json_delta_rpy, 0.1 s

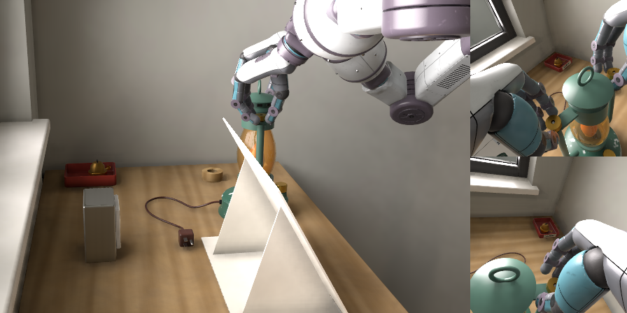R 599 -363 258, 14 23 -96, 85 -53 -1, 31, tips 21 32 153, 34 84 155, 9 84 154. L 607 -203 258, -11 -25 -96, -91 40 0, 15, tips 21 -42 152, 35 -84 156, 8 -70 151. Base. Camera 823 1136 598, -11 -95 -30, -99 11 3

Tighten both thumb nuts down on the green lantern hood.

{"right": {"rotation": {"roll": -0.1, "pitch": -0.2, "yaw": 7.8}, "grip": 0.29}, "left": {"position": {"x": -1.0, "y": -0.2, "z": 0.0}, "rotation": {"roll": -0.1, "pitch": 0.1, "yaw": 7.3}, "grip": 0.18, "thumb": {"thumb_x": 0.0, "thumb_y": 3.2, "thumb_z": 0.5}, "index": {"index_x": -0.1, "index_y": -2.5, "index_z": -0.2}, "middle": {"middle_x": 0.0, "middle_y": -4.4, "middle_z": 1.0}}}
